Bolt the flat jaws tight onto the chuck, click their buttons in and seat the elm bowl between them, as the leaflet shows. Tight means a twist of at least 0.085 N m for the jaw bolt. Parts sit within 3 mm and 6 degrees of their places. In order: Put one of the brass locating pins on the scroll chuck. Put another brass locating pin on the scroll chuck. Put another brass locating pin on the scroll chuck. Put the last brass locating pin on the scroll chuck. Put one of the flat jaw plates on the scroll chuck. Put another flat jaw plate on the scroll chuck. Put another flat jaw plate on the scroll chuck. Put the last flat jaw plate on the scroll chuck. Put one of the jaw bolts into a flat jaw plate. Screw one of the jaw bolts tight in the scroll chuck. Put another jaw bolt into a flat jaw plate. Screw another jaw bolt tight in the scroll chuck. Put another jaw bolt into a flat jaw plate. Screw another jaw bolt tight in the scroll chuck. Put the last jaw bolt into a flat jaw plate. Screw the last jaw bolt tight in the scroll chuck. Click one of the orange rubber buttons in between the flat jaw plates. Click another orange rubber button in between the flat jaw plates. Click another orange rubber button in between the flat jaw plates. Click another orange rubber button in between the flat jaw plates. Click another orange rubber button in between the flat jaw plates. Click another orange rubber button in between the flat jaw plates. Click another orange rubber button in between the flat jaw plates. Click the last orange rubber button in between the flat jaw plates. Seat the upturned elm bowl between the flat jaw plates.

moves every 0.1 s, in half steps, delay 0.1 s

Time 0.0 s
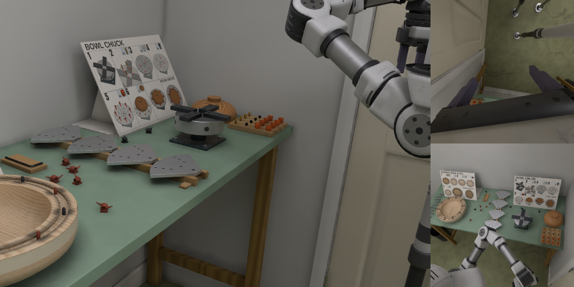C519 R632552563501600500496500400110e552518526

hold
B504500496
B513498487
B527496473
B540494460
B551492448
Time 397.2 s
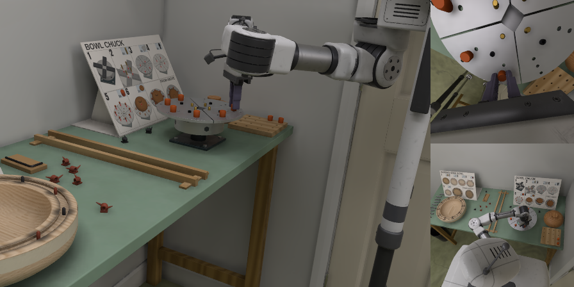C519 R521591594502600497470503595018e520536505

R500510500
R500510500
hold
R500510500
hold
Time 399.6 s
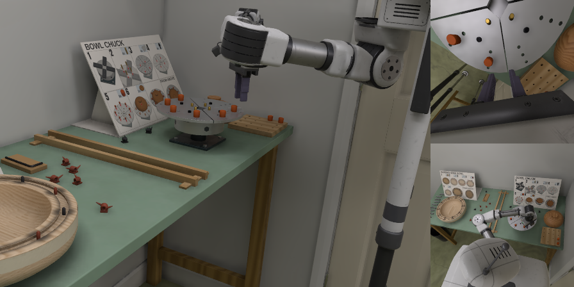C519 R528586607501600497460503591030e515531519

R559500598499464498500e480482615
R559500598499464498500e486486614
R557500599500464500500e495482614
R559500598500464500500
R558504596500464500500
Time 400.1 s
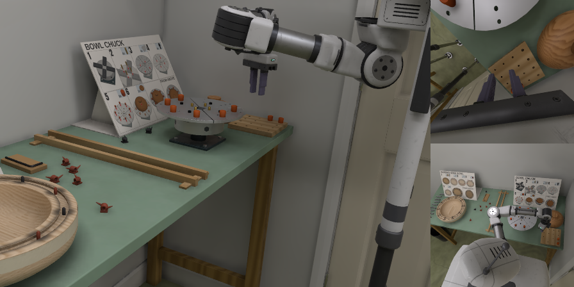C519 R543586632501600497433503574030e512527549

R558512596500464500500e515496608
R554528592500464500500e520504605
R549546583500466500500e522518597
R539570563500472500500e518534576
R525584543500478500500e513536550
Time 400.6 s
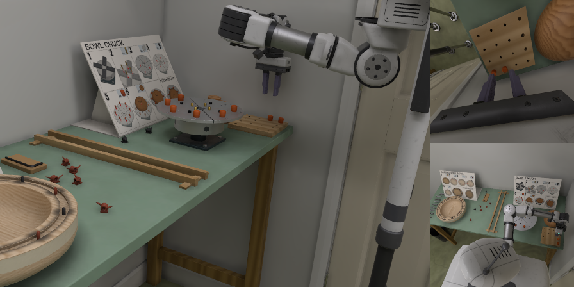C519 R556595654501600497414502551030e517530574

R511578521500486500500
R504560507
R501532502
hold
hold
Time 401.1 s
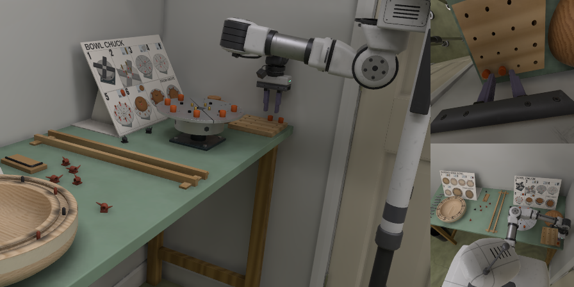C519 R557607657501600497411502545030e518536578

hold
R500512500
R500522500
R500530500
R500528500
R502518499
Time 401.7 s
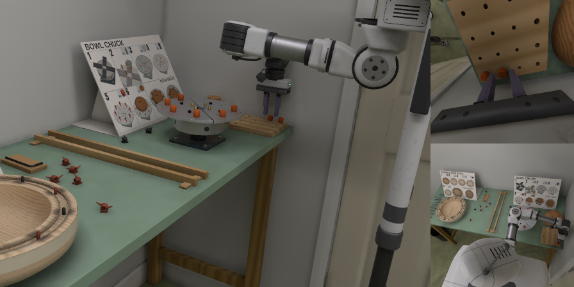C519 R557612657501600497411502546030e518539579

hold
hold
hold
R497500499500500500470
hold
R500500500
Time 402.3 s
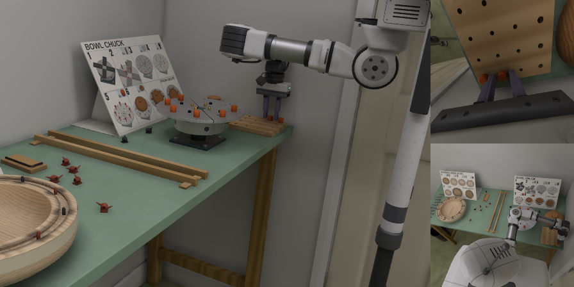C519 R557613657501600497411502546030e518540579

hold
hold
hold
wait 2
R500486500
R500468500e499476494
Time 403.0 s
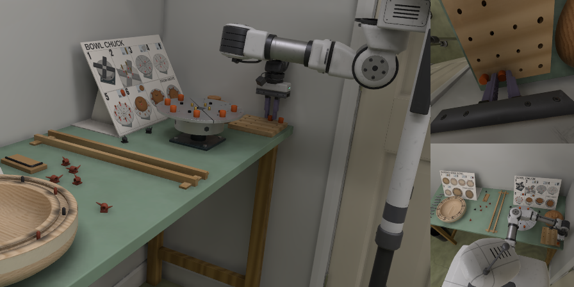C519 R557613657501600497411502546017e518539579

R497444499
R494426494
R485408485500500500500
R475402475e492446459
R459412458
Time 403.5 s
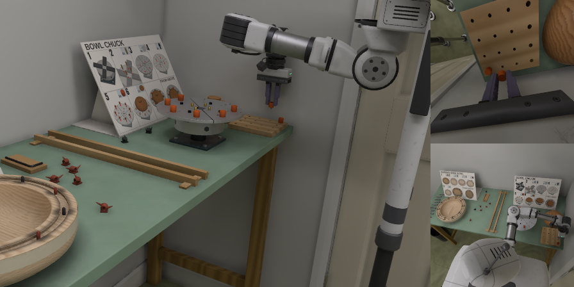C519 R555596655501600497411502546017e517529573

R446428445
R432456432500500500500
R424476423e484488402
R423492419e487494400
R423496419e493498402
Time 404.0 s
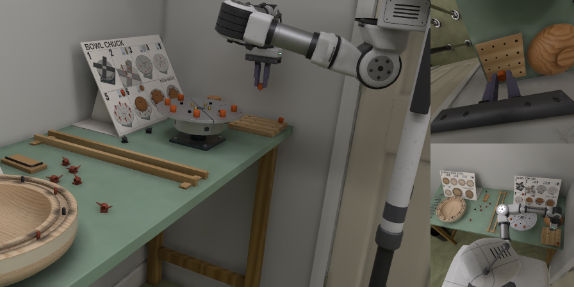C519 R540582638501600498411502546017e513524551

R423500419e497506402
R420502418499500503500e503508403
R423506421e506510410
R430512429e509512423
R450524450e506516444
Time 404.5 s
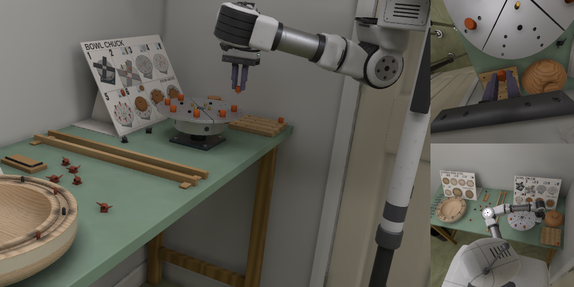C519 R521583618501600497411502546017e514526528

R471534472e503516471
R490526490
hold
hold
hold
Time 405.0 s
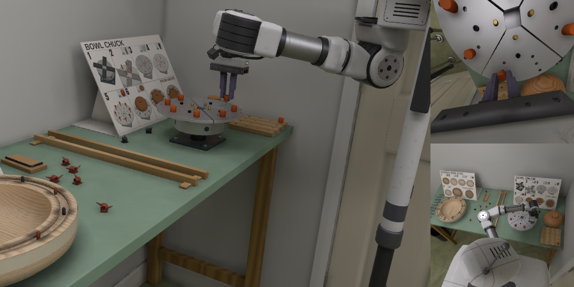C519 R516588612501600497411502546017e514528524

R498504501
R497508499
R497508499
R497508499
R500508500
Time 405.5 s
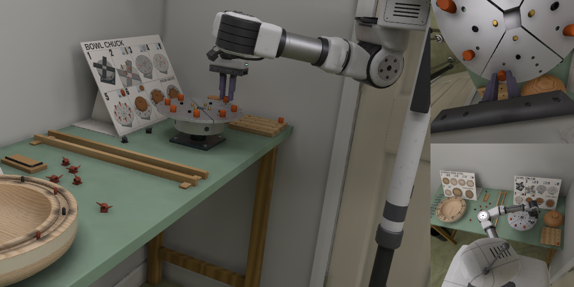C519 R515589612501600497411502546017e514529524

R500508500
R500506500
hold
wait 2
R500504500
R500508500
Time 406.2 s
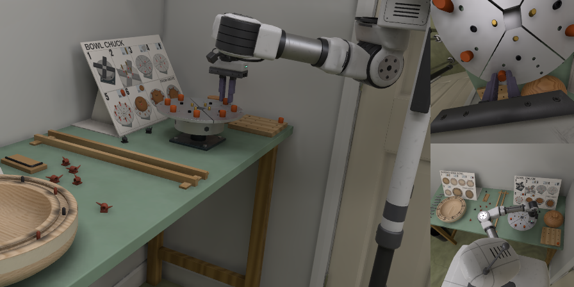C519 R515591612501600497411502546017e514530524

R501510502
R500510500
hold
hold
R500504500
R500498500
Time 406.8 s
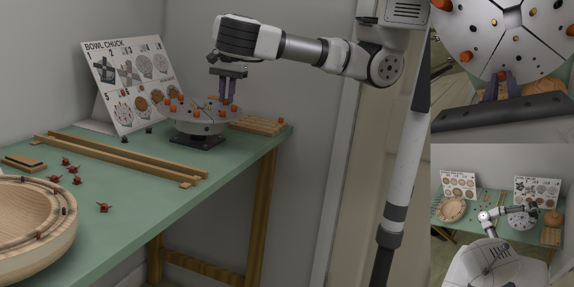C519 R515591612501600497411502546017e514531524

R500496500
hold
hold
R500496500500500500515
R500496500500500500513
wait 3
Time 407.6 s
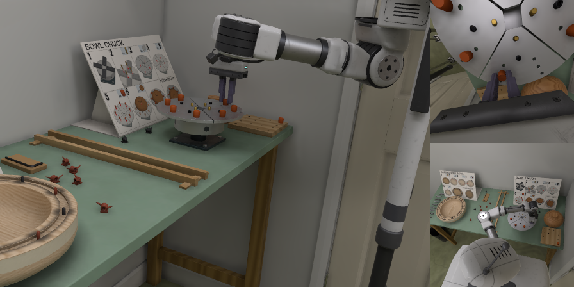C519 R515591612501600497411502546028e514530524

hold
hold
hold
R506482503
R516464512
R543466534e497478536
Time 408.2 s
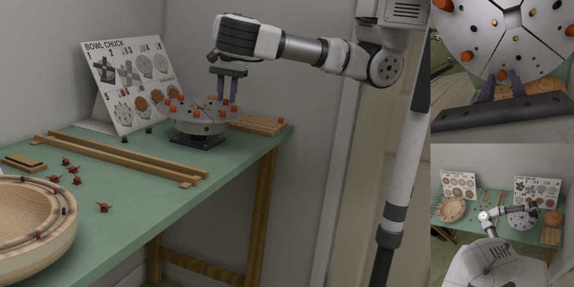C519 R516589613501600497411502546030e514529525

R570482555e494476560
R591494569e491484577
R595498572e494488585
R595500572e497494592
R593502572e502496597
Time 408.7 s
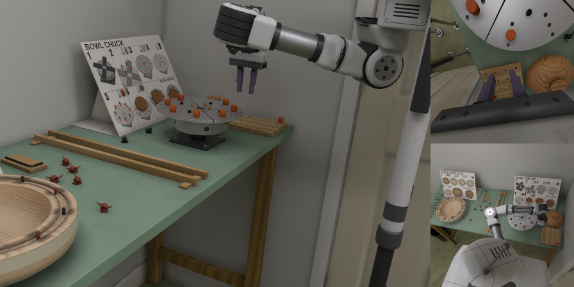C519 R535585628500600497411501546030e513525544

R593504572e508498600
R592510571e514502602
R591526567501500497500e519508599
R584544564e521520593
R566568551e518532576
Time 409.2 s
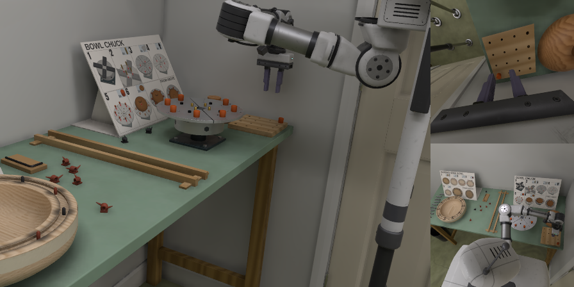C519 R558589646500600497411501546030e516526570

R546584534e515538558
R523580517e507538530
R510562506
R502534499
R500512500
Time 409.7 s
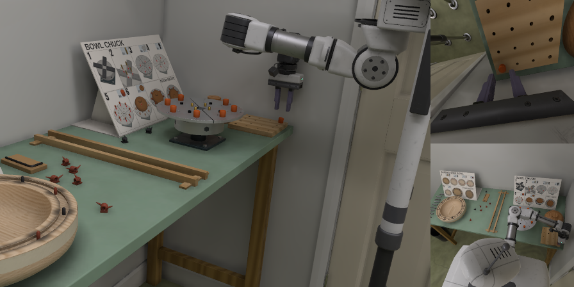C519 R566606652500600497411501546030e518535578

hold
hold
R500512500
R497526499
R498532501
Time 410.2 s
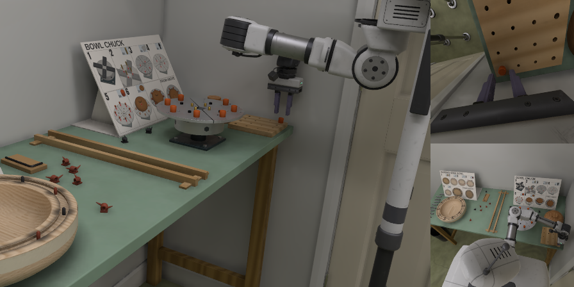C519 R566609652500600498411501546030e518536579

R500530500
R502518499
R500508500
hold
hold
R500500500500500500470
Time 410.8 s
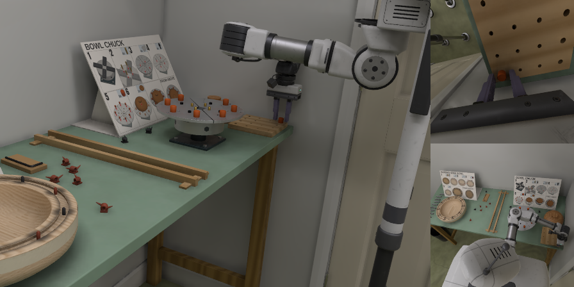C519 R566613652500600498411501546030e518539579

hold
hold
hold
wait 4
R500484500
R499466498
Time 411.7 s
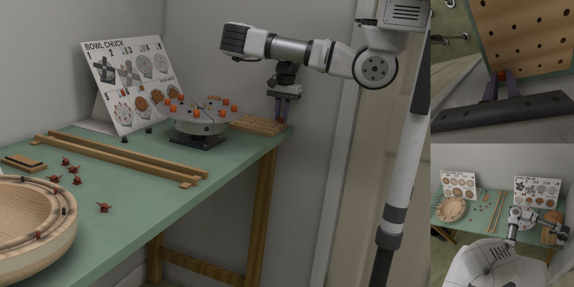C519 R566613652500600498411501546017e518538579

R496440497e501462493
R492422498e498456488
R482406492e498450479
R467402486e495450466
R446412475
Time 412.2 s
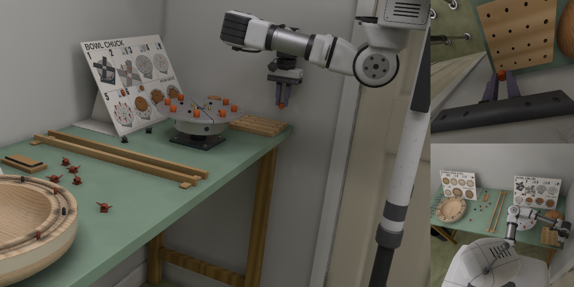C519 R563595651500600498411501546017e517527574

R424426468
R408454459
R399478456499500503500e484494424
R396494454e487500425
R393498453e490504426
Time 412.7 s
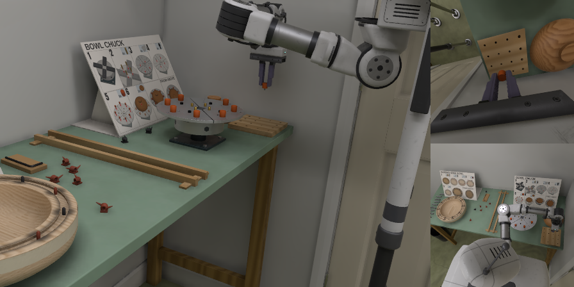C519 R542582642500600498411501546017e513524555

R393500453e493506427
R393500453e496504434
R393500453e498506442
R395502452e499510448
R398506455e500510454
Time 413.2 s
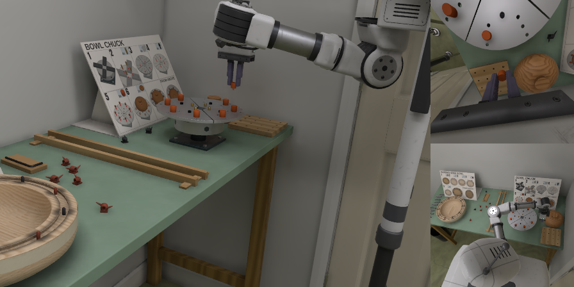C519 R516581629501600497411502546017e512526539

R405512458
R431526469499500503500
R461536482
R487528493
hold
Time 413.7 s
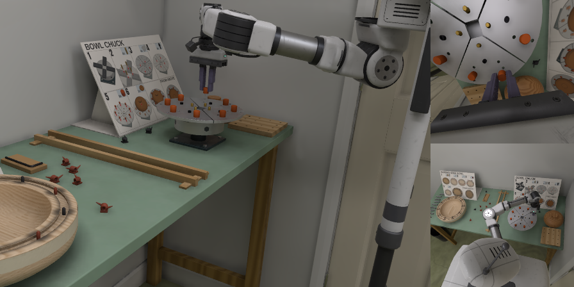C519 R498587621500600497411502546017e512530534

hold
hold
R501504502
R501510502
R501512502
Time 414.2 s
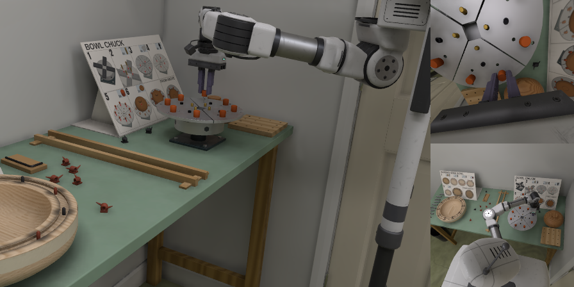C519 R498588621500600497411501546017e512531534

R501510502
R501508502
R500508500
R500506500
hold
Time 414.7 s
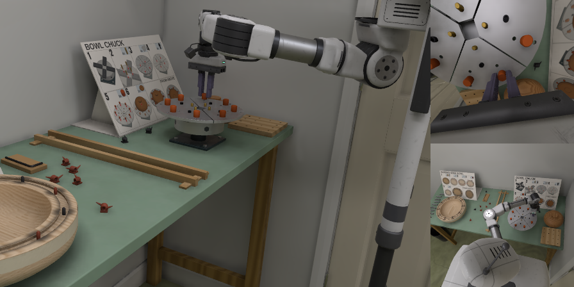C519 R498590621500600497411501546017e512532534

hold
hold
R500504500
R500508500
R500510500
R502510499
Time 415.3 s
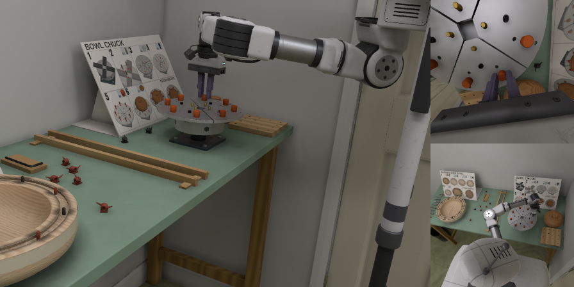C519 R498591621500600497411501546017e512532534

hold
hold
R502504499e501496497
R502496499e502488499
Re501492502
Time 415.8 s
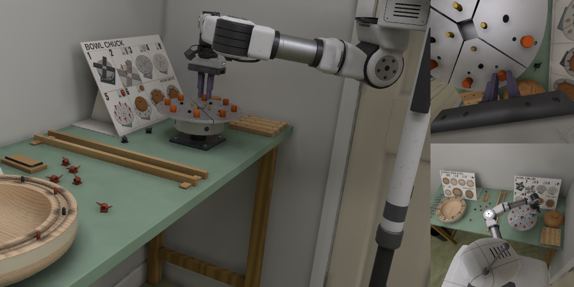C519 R498591621500600497411501546017e512531534

hold
hold
R502496499500500500515
R502496499500500500513
hold
R500496500
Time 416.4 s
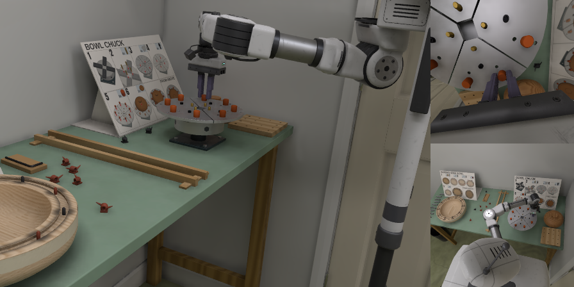C519 R498591621500600498411501546032e512531533

hold
hold
hold
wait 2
R500480504500500500540
R503462514500500500540
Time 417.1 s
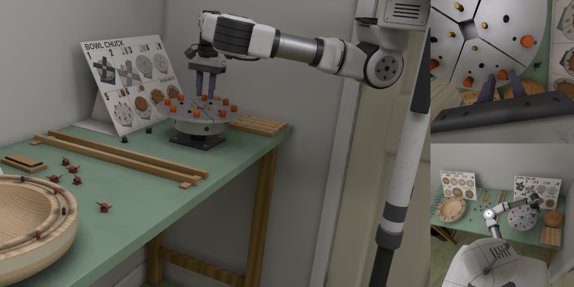C519 R498590621500600497411501546030e512531534

R510466549500500500540
R518484588499500498540e498492585
R522498613499500498528e501498608
R523500619e509500613
R525504618e516504619
